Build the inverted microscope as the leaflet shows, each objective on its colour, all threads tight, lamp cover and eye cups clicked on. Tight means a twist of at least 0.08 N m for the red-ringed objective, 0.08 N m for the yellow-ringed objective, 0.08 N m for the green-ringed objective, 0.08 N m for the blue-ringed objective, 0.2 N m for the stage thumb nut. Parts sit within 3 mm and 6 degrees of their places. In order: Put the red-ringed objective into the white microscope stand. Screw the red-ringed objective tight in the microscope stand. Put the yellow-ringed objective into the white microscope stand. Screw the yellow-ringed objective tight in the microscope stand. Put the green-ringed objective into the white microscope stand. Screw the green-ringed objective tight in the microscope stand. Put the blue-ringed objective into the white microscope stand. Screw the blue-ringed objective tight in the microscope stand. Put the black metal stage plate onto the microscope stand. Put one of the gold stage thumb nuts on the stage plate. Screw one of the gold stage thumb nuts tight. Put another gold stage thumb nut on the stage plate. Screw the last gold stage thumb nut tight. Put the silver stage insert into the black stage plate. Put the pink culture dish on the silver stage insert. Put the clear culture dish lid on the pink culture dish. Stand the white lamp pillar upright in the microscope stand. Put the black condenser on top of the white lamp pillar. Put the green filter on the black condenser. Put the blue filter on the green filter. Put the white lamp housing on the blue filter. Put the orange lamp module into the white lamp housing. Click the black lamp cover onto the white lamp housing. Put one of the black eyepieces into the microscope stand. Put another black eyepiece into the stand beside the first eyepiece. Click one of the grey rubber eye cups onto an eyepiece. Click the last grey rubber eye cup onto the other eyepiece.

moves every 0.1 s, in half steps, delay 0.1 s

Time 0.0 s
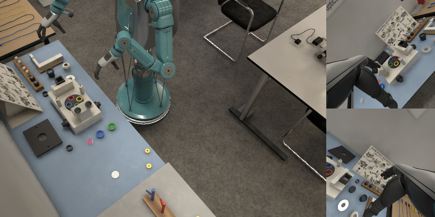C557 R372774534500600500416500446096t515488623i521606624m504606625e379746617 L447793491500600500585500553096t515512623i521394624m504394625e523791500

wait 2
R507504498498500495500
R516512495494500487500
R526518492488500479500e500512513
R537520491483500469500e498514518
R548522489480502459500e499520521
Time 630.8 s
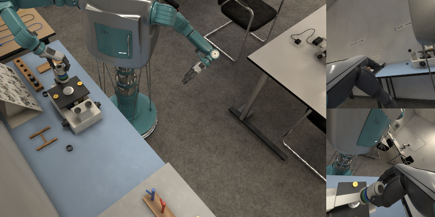C557 R391777482499600498600501496040t516517624i521572625m504573625e328727539 L555829517432567470520556581096t515512623i521394624m504394625e542778578

R502504501
R502506501
R502506501
R501504503
hold
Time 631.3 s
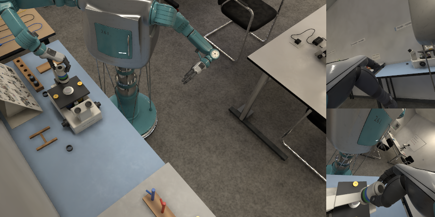C557 R392779482499600498600501496040t516517624i521572625m504573625e328728539 L555829517432567470520556581096t515512623i521394624m504394625e542778578

R500502500
R500502500
hold
hold
R497502501t499517497i499491498
R496502501
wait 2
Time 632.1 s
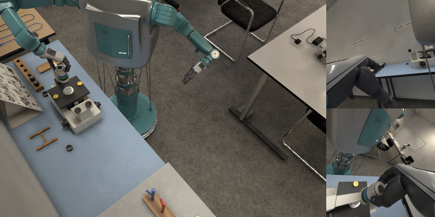C557 R391779482499600498600501496040t515517624i521572625m504573625e328728540 L555829517432567470520556581096t515512623i521394624m504394625e542778578

hold
Rt500508499i500495499m500496499
Rt501500500i500499500m500499500
Rt500499500i500501500m500501500
Rt500499500i500502500m500502500
Rt500499500i500503500m500503500
Rt500498500i500503500m500503500
Rt500492500i500509500m500509500
Rt500493500
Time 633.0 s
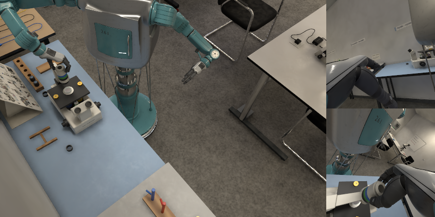C557 R391779482499600498600501496050t515513625i521578625m504578625e328728540 L555829517432567470520556581096t515512623i521394624m504394625e542778578

Rt500496500
hold
Ri500501500
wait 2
R500486500
R501474498
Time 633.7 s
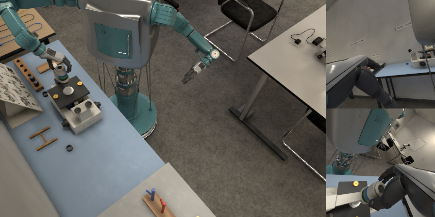C557 R391778482499600498600501496060t515509625i521584625m504584625e328728540 L555829517432567470520556581096t515512623i521394624m504394625e542778578

R501466498
R501464498
R502460501
R503452499
R501440498e502474494
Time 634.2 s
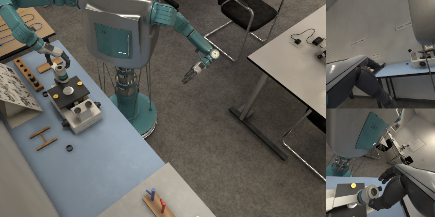C557 R392768482499600498600501495060t515509625i521584625m504584625e328725539 L555829517432567470520556581096t515512623i521394624m504394625e542778578

R498432499
R497432501
R499444502
R499468502
R500488500
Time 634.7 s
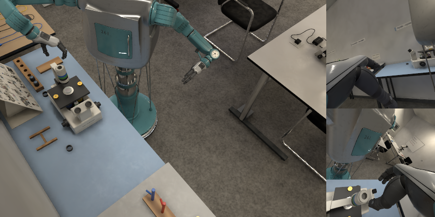C557 R391753482499600498600501496060t515509625i521584625m504584625e329719538 L555829517432567470520556581096t515512623i521394624m504394625e542778578

hold
hold
hold
B497496499
B490487497
B482476495
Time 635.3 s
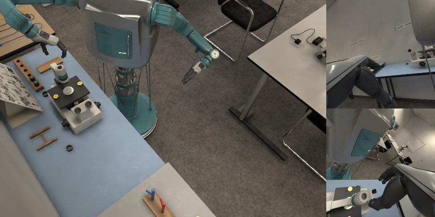C557 R390753484499600498600501495060t515509625i521584625m504584625e327719541 L554830518432567471520555581096t515512623i521394624m504394625e541778580

B477470494
B479472494
B487483497
hold
hold
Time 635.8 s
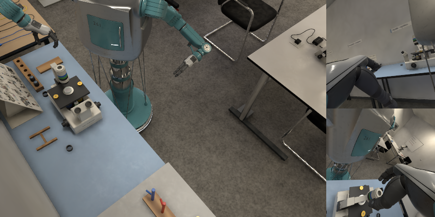C557 R379753497499600498600500494060t515509625i521584625m504584625e318719554 L544829529432568471521556580096t515512623i521394624m504394625e532778590

hold
hold
hold
hold
hold
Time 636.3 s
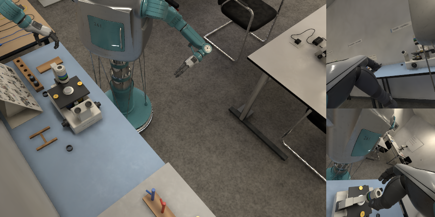C557 R380753496499600498600501494060t515509625i521584625m504584625e318719554 L544829528432567471521556580096t515512623i521394624m504394625e533778589

hold
hold
hold
R471508492
R437516487
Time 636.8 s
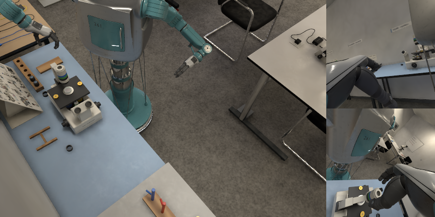C557 R379753496499600498600501494060t515509625i521584625m504584625e318719554 L544829528432567471521556580096t515512623i521394624m504394625e532778590

R411518482
R396516481
R389510483500504500500
R388504487499508502500
R394496493499520502500e495496521
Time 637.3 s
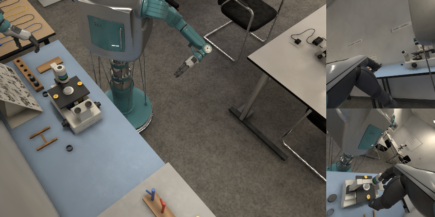C557 R351756491500600498600500491060t515509625i521584625m504584625e317723559 L544829528432567471521556580096t515512623i521394624m504394625e532778590

R407490500499532502500e494492530
R418484506499538502500
R425480508500540500500
R428480511500540500500
R432480515502538501500
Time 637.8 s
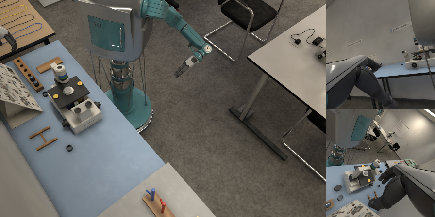C557 R329752493500600498591499459060t515509625i521584625m504584625e316722568 L544829528432567471521556580096t515512623i521394624m504394625e532778590

R435478518502538501500
R438476521499538502500
R440478526499538502500
R442480529500540500500
R441482531500540500500
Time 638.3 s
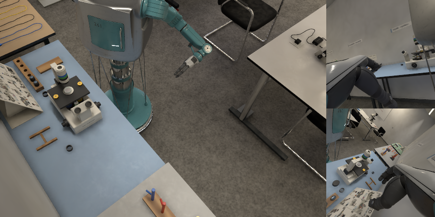C557 R312747499499600499571500430060t515509625i521584625m504584625e316722577 L544829528432567471521556580096t515512623i521394624m504394625e532778590

R442486533500538500500
R448490535500538500500
R453494539500538500500
R455500539500538500500
R453506539500538500500
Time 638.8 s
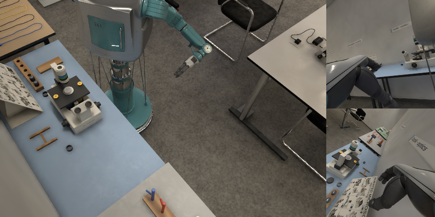C557 R298744509499600499542500409060t515509625i521584625m504584625e317724587 L544829528432567471521556580096t515512623i521394624m504394625e532778590

R455514539500538500500
R460518543500538500500
R464524545499540502500
R466530543499540502500e515518549
R469538540500538500500e516518546
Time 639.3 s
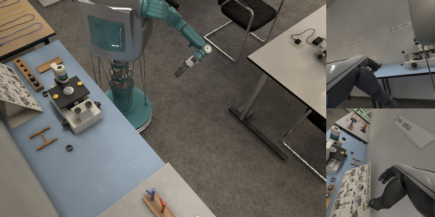C557 R287750520498600499507499400060t515509625i521584625m504584625e320727600 L544830528432567471521556580096t515512623i521394624m504394625e532778590

R471542536501538498500e517514544
R474544533500538500500e519508543
R476546532500538500500e520508541
R479548531500538500500e517506536
R480550529500538500500e518506534
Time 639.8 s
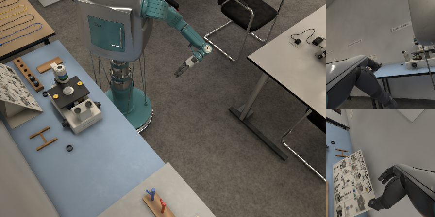C557 R280762529499600500471500404060t515509625i521584625m504584625e325729610 L544829528432567471521556580096t515512623i521394624m504394625e532778590

R482554528500538500500e517506531
R485556526500538500500
R486558523500538500500
R485560520500540500500
R485562520500540500500
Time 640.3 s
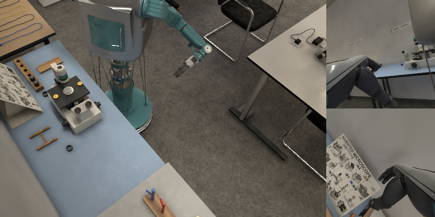C557 R276777536500600500439500420060t515509625i521584625m504584625e329730616 L544829528432567471521556580096t515512623i521394624m504394625e532778590

R486562523500538500500
R488564521500538500500e502506505
R489566520500538500500e498510499
R487568519500538500500e494510494
R485570518500540500500e492510487 Le500502500
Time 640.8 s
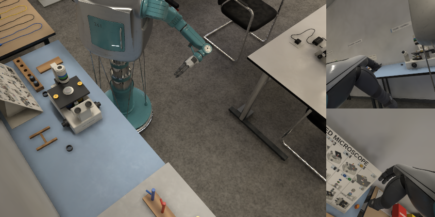C557 R273795542500600500416500446060t515509625i521584625m504584625e329731616 L544829528432567471521556580096t515512623i521394624m504394625e532778590

R485572518500540500500
R486574516499540502500
R488578517500538500500
R488582517500538500500
R486588516500532500500e468492438
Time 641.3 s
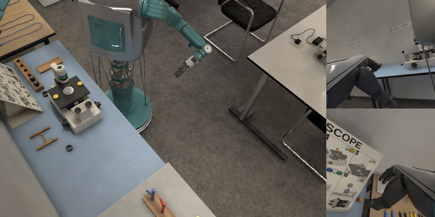C557 R269815546500600501402501479060t515509625i521584625m504584625e325733608 L544829528432567471521556580096t515512623i521394624m504394625e532778590

R486594516499524502500e463484422
R488600515500514500500e466492408
R489600513e473512406
R490584509e485524419
R495564509e493532445
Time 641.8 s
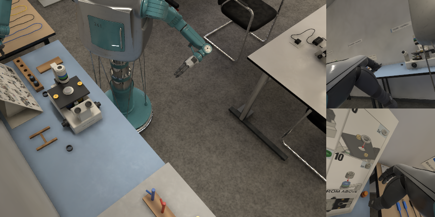C557 R266840550501600501400501490060t515509625i521584625m504584625e317734586 L544830528432567471521556580096t515512623i521394624m504394625e532778590

R500536506
hold
hold
hold
hold
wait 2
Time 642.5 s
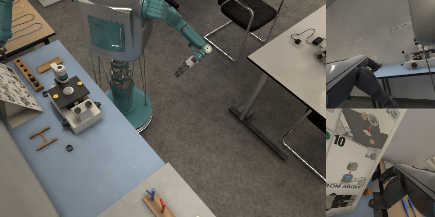C557 R266845551500600500400500491060t515509625i521584625m504584625e317736582 L544829528432567471521556580096t515512623i521394624m504394625e532778590

Ri500501500m500499500
Rt500495501i498507501m500490497
Rt500488500i496514500m501471481
Rt500482499i495517499m502464463
Rt501484498i496515498m502472459
Rm501487471
hold
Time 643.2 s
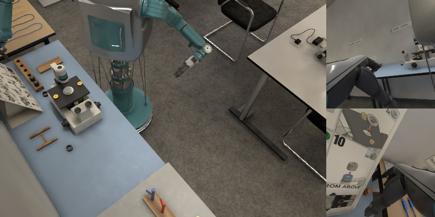C557 R266845551500600500400500491070t515489624i516605624m506545582e317736582 L544829528432567471521556580096t515512623i521394624m504394625e532778590

Rm500498493
Rm500500495
R498504499t500504501i500494501
R497510497t500510501i500488501
R497512497t500512501i500487501
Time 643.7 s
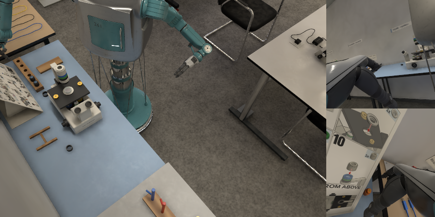C557 R265846551500600500400500491063t516492624i516598626m506544575e317737581 L544829528432567471521556580096t515512623i521394624m504394625e532778590

R496514494t500513500
R495514496t499511500i499492499
R495516496t499512500i499490500
R495520496t500512500i500489500e503522491
R495522496497500501500t500511500i500489500
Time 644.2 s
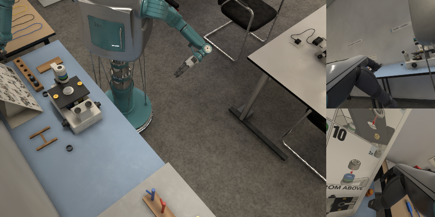C557 R264850549500600500400500490036t515511625i515582626m506544575e317741578 L544829528432567471521556580096t515512623i521394624m504394625e532778590

R498528499t500510500i500494500
R499532497t500503500i500494500
R501530498t500502500
R499524502t500499500i500498500
R499516502t500505499i500494499m500500499
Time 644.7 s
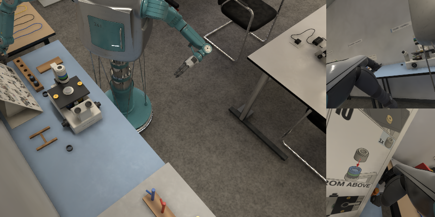C557 R263857549500600499400500491025t515519625i515573626m506544574e318748574 L544829528432567471521556580096t515512623i521394624m504394625e532778590

Rt500502500i500499500m501500500
Rt500504499i500496499
Rt500500501i500501500m500500501
Rt500500501i500501500
Rt500501500i500499500
Rt500506499i500496500
Rt500507499
Rt500505500i500496500
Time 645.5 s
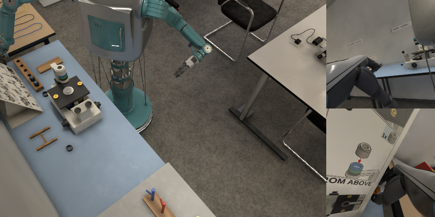C557 R264858549500600499400500491017t515524624i516569625m506544575e319749573 L544829528432567471521556580096t515512623i521394624m504394625e532778590

Rt500503500i500496500
Rt500503500i500496500
Rt500504500i500496500
Ri500496500
Rt500503500i500496500
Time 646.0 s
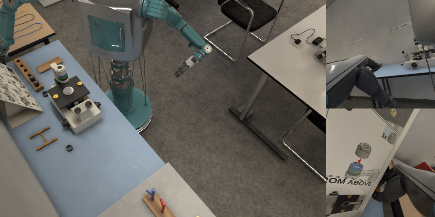C557 R263858549500600499400500491008t515530624i516564625m506544575e319749573 L544829528432567471521556580096t515512623i521394624m504394625e532778590

Rt500504500i500495500
Ri500495500
Rt499500500i500499500
Rt500505498i501495498m500500499
R500502500t501510497i502490496m500500497
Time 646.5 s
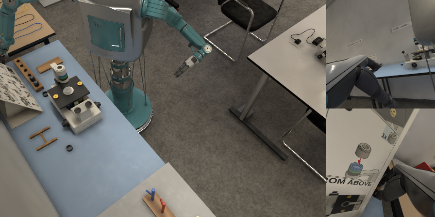C557 R263858549500600499400500491005t515532625i516560626m506544575e319748573 L544829528432567471521556580096t515512623i521394624m504394625e532778590

Rt502513496i502488496
Rm500500497
Rt501513496m500500497
Rm500500497
Rm500500497
hold
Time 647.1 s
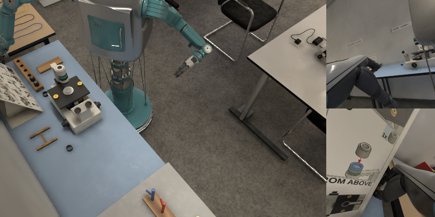C557 R263858549500600499400500491003t515534624i516559625m506544569e319749573 L544829528432567471521556580096t515512623i521394624m504394625e532778590

R500490500i502488496m500500497
R498474499
R498454499500498500500
R500436500501496498500t502512497m500500497
R504418501501490498500
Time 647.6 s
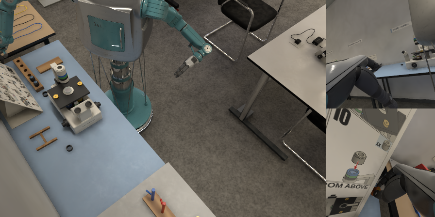C557 R263851549500600500401500490003t515534624i517559625m506544566e317741579 L544829528432567471521556580096t515512623i521394624m504394625e532778590

R508404503500480500500
R511394499500474500500t503512496m500501498
R515390494500470500500
R521392488500468500500
R528394486501468498500e530454572
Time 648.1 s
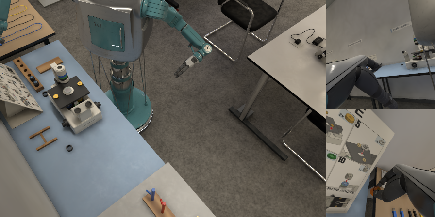C557 R266825549499600500405499470003t516534624i517559625m506545563e321725601 L544829528432567471521556580096t515512623i521394624m504394625e532778590

R536396483501466498500
R544398477498466499500
R551404473498466499500
R559408469501464498500
R565414465501462498500
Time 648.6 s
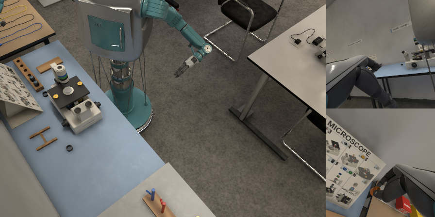C557 R277798543499600500418499442003t516534624i517559625m506545563e329713614 L544830528432567471521556580096t515512623i521394624m504394625e532778589

R570420463501462498500e523470520
R574426462501462498500
R577428461499462497500
R580434458499462497500
R581440454501462498500
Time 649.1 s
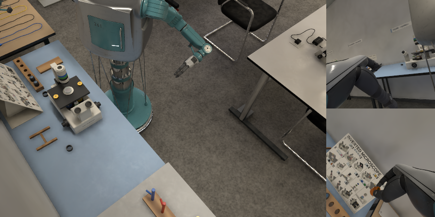C557 R296777533499600500443500418003t516534624i517559625m506545563e334705618 L544829528432567471521556580096t515512623i521394624m504394625e532778590

R585446451501462498500
R588452448501462498500
R588456446501462498500
R590460446499462497500
R591464449499462497500e468528464
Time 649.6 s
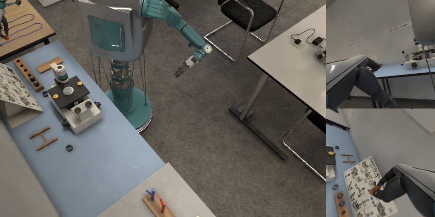C557 R319763520499600501475501403003t516534624i517559625m506545563e331707614 L544829528432567471521556580096t515512623i521394624m504394625e532778590

R592470447500462500500
R593476443500464500500
R596482442501464498500
R598486443501464498500
R595490446500464500500
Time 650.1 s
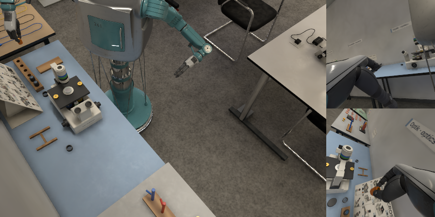C557 R345756505499600501509501400003t516534624i517559625m506545563e319719594 L544829528432567471521556580096t515512623i521394624m504394625e532778590

R596496448498466499500
R598502449499468497500
R598508447501468498500e504562366
R598514447500468500500
R597520451500470500500
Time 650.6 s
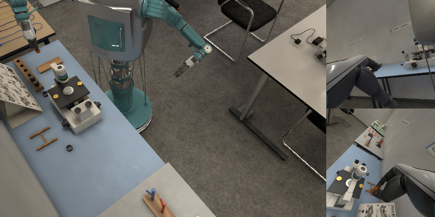C557 R368756493500600501536501407003t516534624i517559625m506545563e316734567 L544829528432567471522556580096t515512623i521394624m504394625e532778590

R593530456500472500500
R576536463498476499500
R554538472498482499500
R530530485500488500500
R513514494
